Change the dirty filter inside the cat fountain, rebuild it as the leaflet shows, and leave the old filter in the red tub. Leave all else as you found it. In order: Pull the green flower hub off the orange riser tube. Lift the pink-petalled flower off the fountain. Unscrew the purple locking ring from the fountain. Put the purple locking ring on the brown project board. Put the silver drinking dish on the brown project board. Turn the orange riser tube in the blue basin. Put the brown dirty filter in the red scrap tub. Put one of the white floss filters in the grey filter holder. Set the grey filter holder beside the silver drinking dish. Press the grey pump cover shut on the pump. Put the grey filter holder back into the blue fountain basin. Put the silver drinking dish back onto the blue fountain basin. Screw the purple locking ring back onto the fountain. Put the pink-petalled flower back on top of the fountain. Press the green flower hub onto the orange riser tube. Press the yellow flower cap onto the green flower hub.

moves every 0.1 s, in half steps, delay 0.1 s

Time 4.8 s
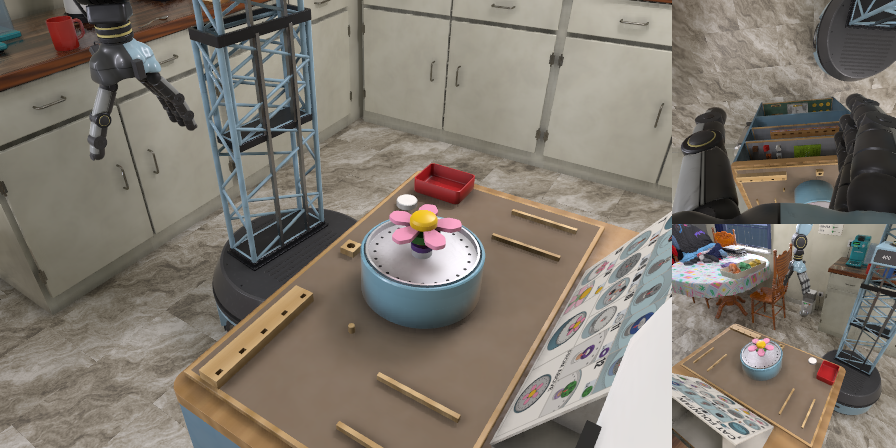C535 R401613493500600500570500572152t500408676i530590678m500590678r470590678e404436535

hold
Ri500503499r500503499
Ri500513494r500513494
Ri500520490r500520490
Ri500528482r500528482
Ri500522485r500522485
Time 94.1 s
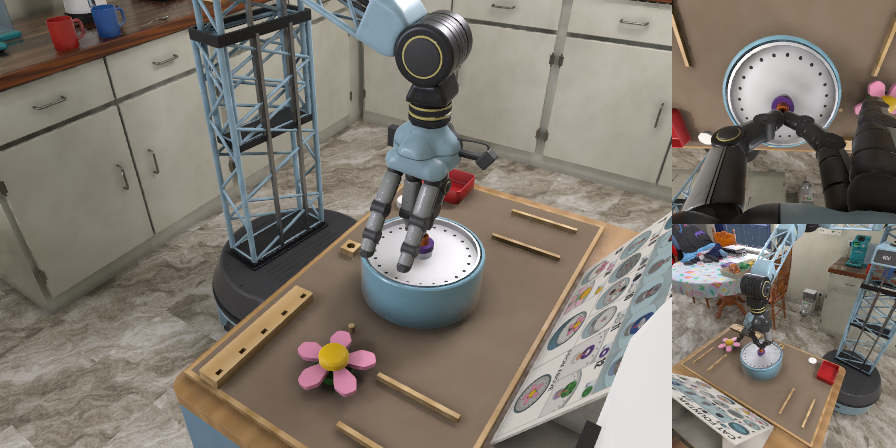C535 R528628431499600500441500419000t500489675i530606672m500506678r470610668e444510492

R500506500r500492505
R500504500i500504497r500492505
R500504500r500492504
R502504500
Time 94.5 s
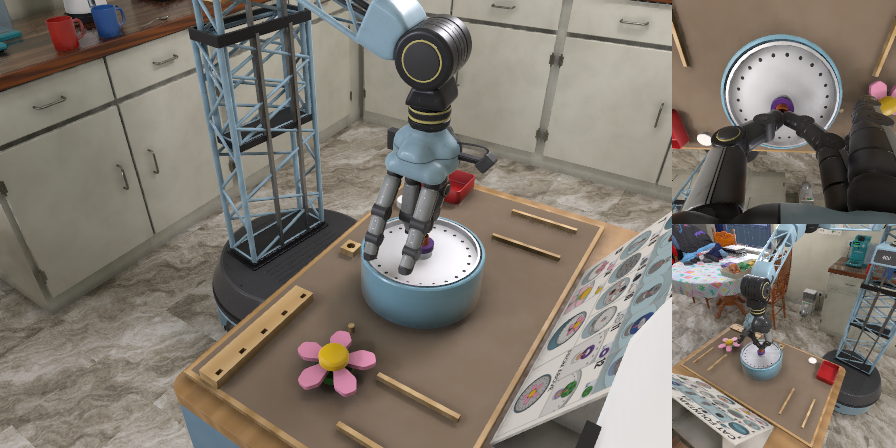C535 R528629431499600500441500419000t500489676i530602674m500506678r470600674e444510492

Rr500496502
R500506500i500506496r500496501
R500508500r500497501
hold
R502510500t500509496m500486494
Rt500505498i500507495m500492497r500504498
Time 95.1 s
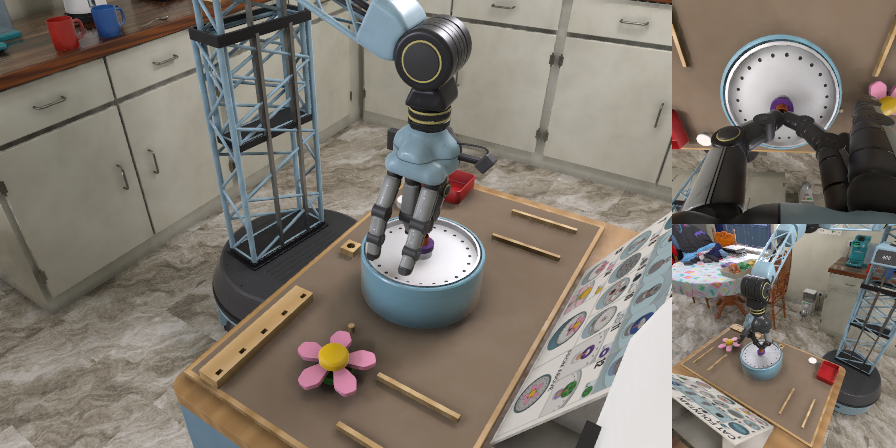C535 R528629431499600500441499419000t500488676i530603674m500506677r470594676e444510492

R502512502t500504498i500510493m500493497r500510496
R500514502t500505498i500512492m500492497r500512494
R500514500t500506498m500491497
R502516500t500507497m500490496
R502500500t500508497i500503498m500489496r500501500
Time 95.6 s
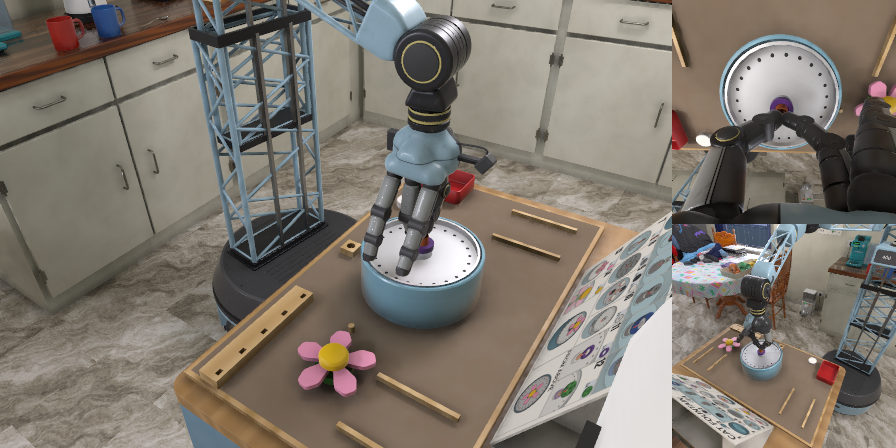C535 R528629430499600499441499419000t500488676i530613667m500506677r470606671e444511492

Rt500509497m500488496r500498501
Rt500509496i500498501m500486494r500496502
Rt500509496i500497502r500496502
Rt500510496r500496502
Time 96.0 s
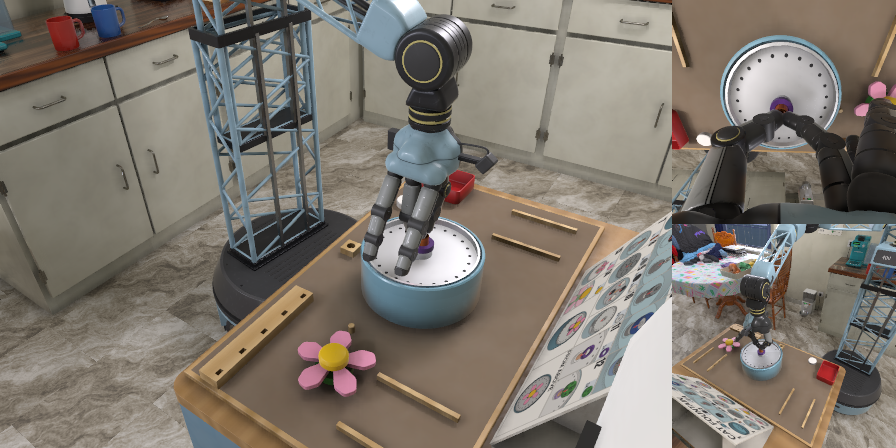C535 R528629431499600500441499419000t500488676i530612667m500506678r470604672e444510492

Ri500495503m500484493r500496502
Rt500511495i500495503m500483492r500495503
R500498502i500494504r500495502
R500494502t500510496m500485493r500497501
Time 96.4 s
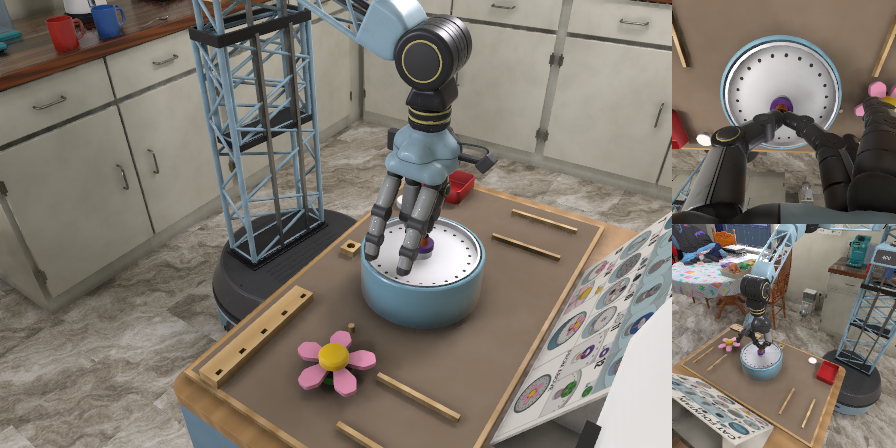C535 R528629431499600500441499419000t500488675i530607671m500506678r470598675e444510492

Rt500499498i500504497m500497497r500508496
Rt500484500i500511492m500517500r500517490
Rt500480500i500512491m500528500r500522486
Rt500478501i500514489r500518487
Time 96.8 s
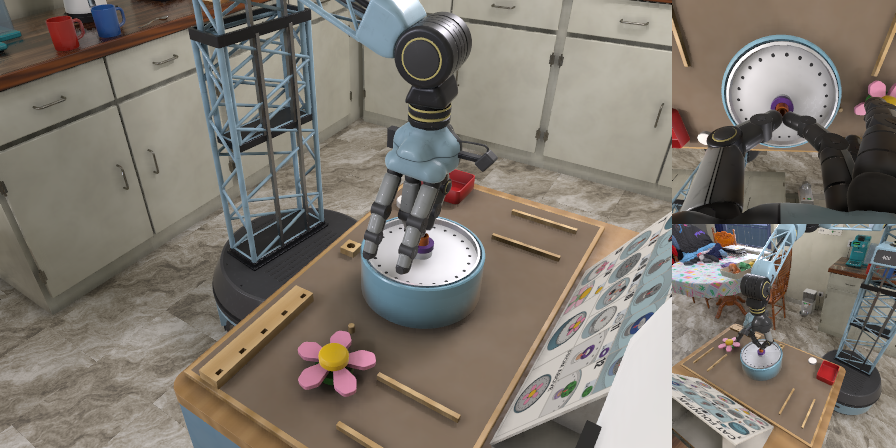C535 R528628431499600500441499419016t500478675i530614665m500518677r470611667e444510492

Ri500511491m500517501r500513490
Rr500507494
hold
Ri500501499
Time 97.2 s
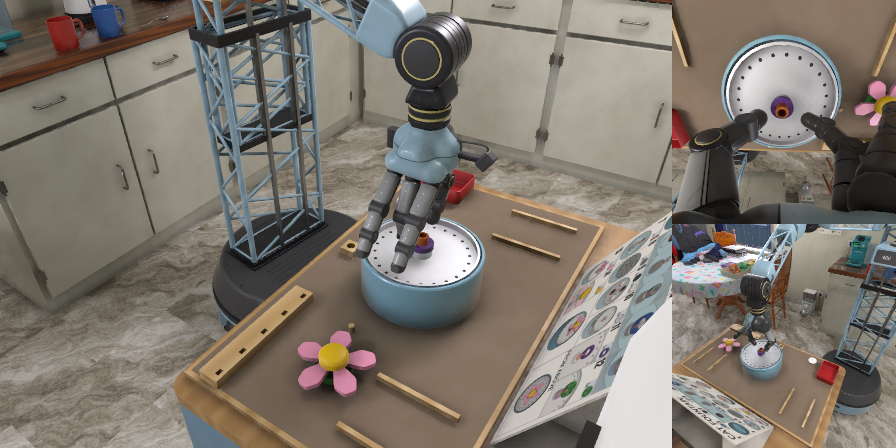C535 R528628431499600500441500419047t500464676i530625657m500534678r470624657e444510492

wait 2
R502504500
R502510500
R502516500498500500500
R502518502498500502500
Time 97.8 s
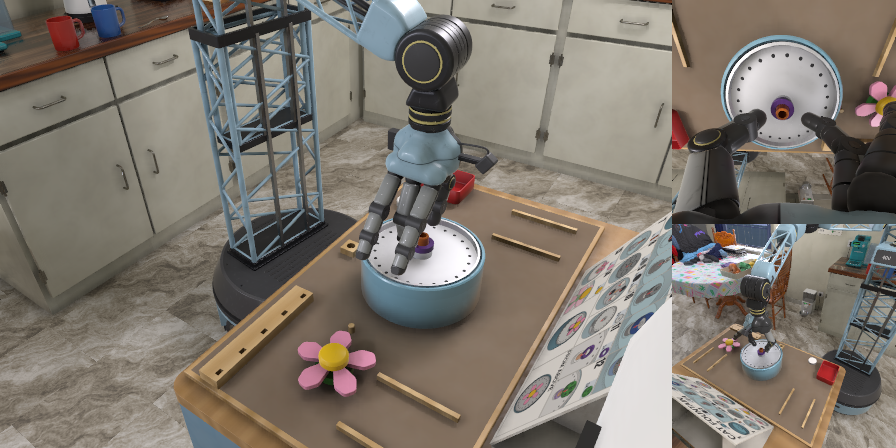C535 R529630431499600499441499419048t500464676i530625657m500534678r470624657e444511492

R502520502498500502500
R502520500496500501500
R498520500
R498518500
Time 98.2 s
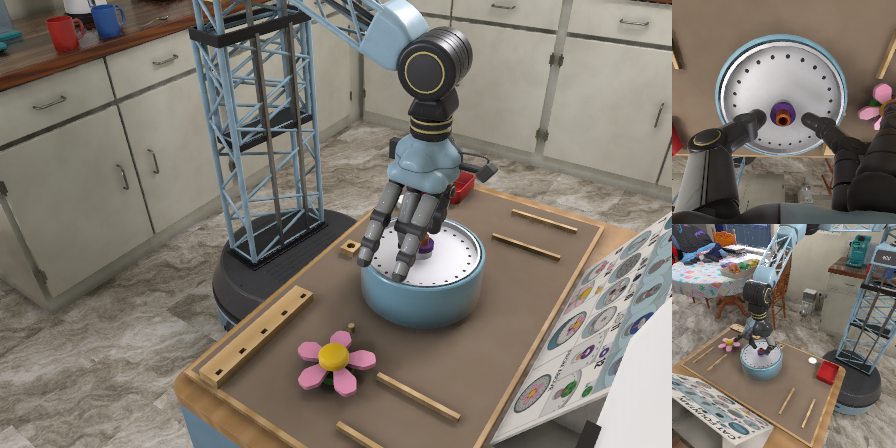C535 R529634431499600497441497419048t500464676i530625657m500534678r470624657e445512491

R500516500
R500514500
R500508500
hold
